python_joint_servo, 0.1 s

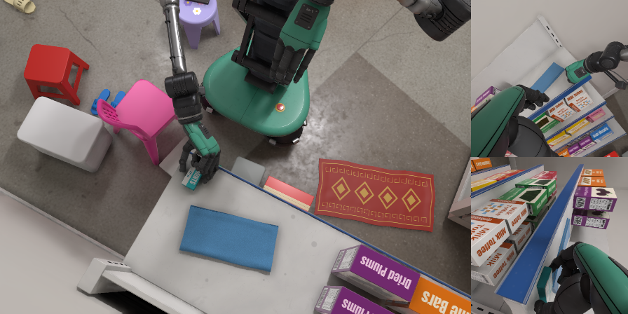R joints 76 -3 -75 36 82 -27 -79, 716 99 1141, 79 0 -62, 0 100 0, 30, tips 14 16 124, 15 77 125, 6 44 75, -10 40 66, -21 39 60. L joints 93 54 -56 114 74 -103 53, 442 188 1380, 0 0 -100, -100 0 0, 96, tips 15 12 123, 21 -106 124, 4 -106 125, -13 -107 122, -28 -104 102. Torso joints 440. Camera 909 293 2189, -25 -11 -96, -47 88 2
right.servo_j([1.320, -0.045, -1.310, 0.624, 1.428, -0.477, -1.387])
right.gripper.move(0.030)
right.move_thumb(0.014, 0.016, 0.124)
right.move_index(0.015, 0.077, 0.125)
right.move_middle(0.006, 0.044, 0.075)
right.move_ring(-0.010, 0.040, 0.066)
right.move_little(-0.021, 0.039, 0.060)
left.servo_j([1.627, 0.938, -0.976, 1.990, 1.299, -1.792, 0.921])
left.gripper.move(0.096)
left.move_thumb(0.015, 0.012, 0.123)
left.move_index(0.021, -0.106, 0.124)
left.move_middle(0.004, -0.106, 0.125)
left.move_ring(-0.013, -0.107, 0.122)
left.move_little(-0.028, -0.104, 0.102)
torso.move(0.440)

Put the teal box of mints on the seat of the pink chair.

right.servo_j([1.320, -0.046, -1.308, 0.620, 1.430, -0.477, -1.391])
right.gripper.move(0.025)
right.move_thumb(0.015, 0.019, 0.124)
right.move_index(0.015, 0.072, 0.125)
right.move_ring(-0.010, 0.041, 0.066)
left.servo_j([1.627, 0.937, -0.976, 1.989, 1.298, -1.791, 0.920])
